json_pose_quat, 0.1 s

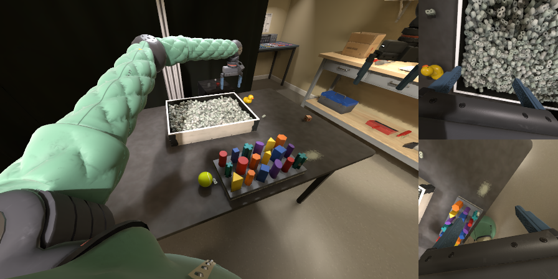R 834 -304 399, 0 0 -100, 0 -100 0, 110. L 1036 283 220, 0 0 -100, -63 77 0, 110. Base. Head 24 42. Camera 142 33 590, 67 30 -68, 41 -91 -1
{"right": {"position": [0.834, -0.304, 0.399], "rotation": [0.000, 1.000, 0.000, -0.001], "gripper": 0.110}, "left": {"position": [1.036, 0.283, 0.220], "rotation": [0.000, 0.336, -0.942, -0.001], "gripper": 0.110}, "base": [0.000, 0.000, 0.000], "head": [0.423, 0.736]}

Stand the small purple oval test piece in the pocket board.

{"done": true}
